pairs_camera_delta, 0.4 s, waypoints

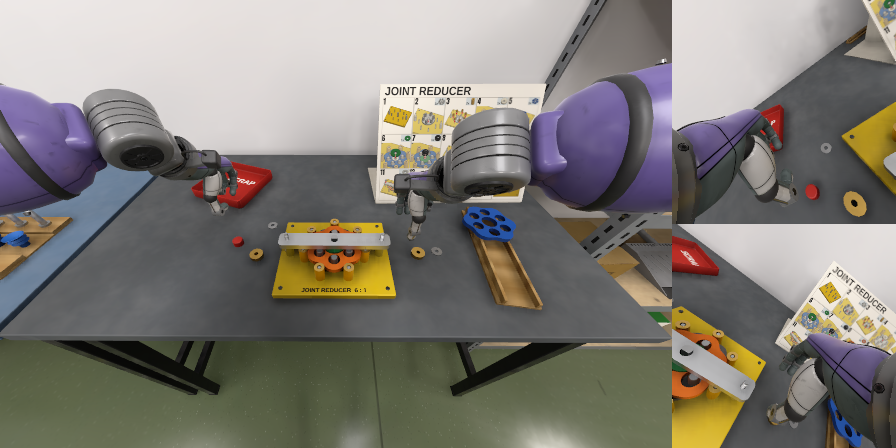R 142 -6 443, 0 71 71, 0 -71 71, 55, tips 15 12 124, 24 81 125, 6 83 125, -10 40 66. L -227 -45 478, 1 71 71, -1 71 -71, 20, tips 16 -22 107, 17 -72 108, 6 -44 74, -10 -41 66. Base. Head 0 45. Camera 414, 0 -71 -71

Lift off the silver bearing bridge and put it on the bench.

R: position x=-143 y=+6 z=-8 rotation rx=-0.1 ry=-0.1 rz=+0.0 grip=-2 thumb thumb_x=+0 thumb_y=+1 thumb_z=+0 index index_x=+0 index_y=-1 index_z=+0 middle middle_x=+0 middle_y=-3 middle_z=+0 ring ring_x=+0 ring_y=+0 ring_z=+1 | L: position x=-13 y=-2 z=-13 rotation rx=+0.0 ry=-0.4 rz=+0.4 grip=+1 index index_x=+0 index_y=+0 index_z=+0 middle middle_x=+0 middle_y=+0 middle_z=+0 ring ring_x=+0 ring_y=+0 ring_z=+0 | base forward=+0 left=+0 turn_left=+0.0 | head pan=+0.1 tilt=-0.1
